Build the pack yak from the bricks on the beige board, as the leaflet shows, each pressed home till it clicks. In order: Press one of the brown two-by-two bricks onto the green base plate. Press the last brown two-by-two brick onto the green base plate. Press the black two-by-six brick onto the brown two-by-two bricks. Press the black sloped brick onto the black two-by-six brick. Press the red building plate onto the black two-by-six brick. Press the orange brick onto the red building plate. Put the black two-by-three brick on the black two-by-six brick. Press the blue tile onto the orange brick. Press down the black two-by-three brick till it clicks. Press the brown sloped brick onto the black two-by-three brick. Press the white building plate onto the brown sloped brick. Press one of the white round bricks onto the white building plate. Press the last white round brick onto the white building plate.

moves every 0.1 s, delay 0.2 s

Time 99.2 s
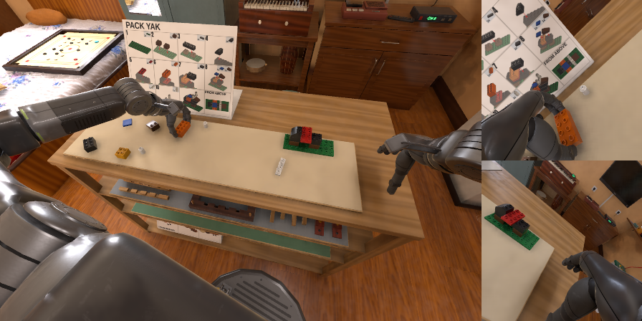C554 R585605319500600500524500597096t515488623i521606624m504606625r487607622l472604602e627546232 L442625380500600500463500407058t515490625i524417626m506417625r490460564l479460558e382560300 E528550

L501493499t502471495m499517497r500500497l500500498
L501482499r500500497l500500498
L501474500r500500497l500500498
L501473499
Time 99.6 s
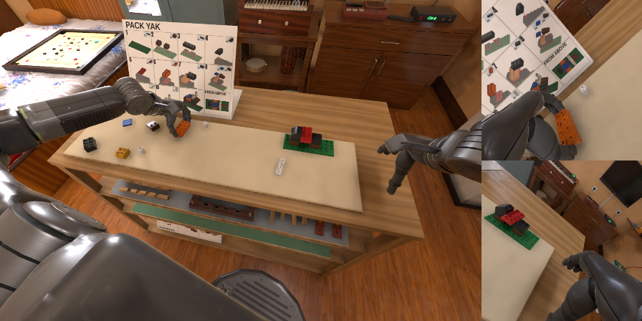C554 R585605319500600500524500597096t515488623i521606624m504606625r487607622l472604602e627546231 L442624380500600500463500407058t515490624i524417625m506417625r490460561l479460555e382559300 E528550

L501480499t502470495r500499498l500499498
L501489499
hold
Lr499499499l500499499
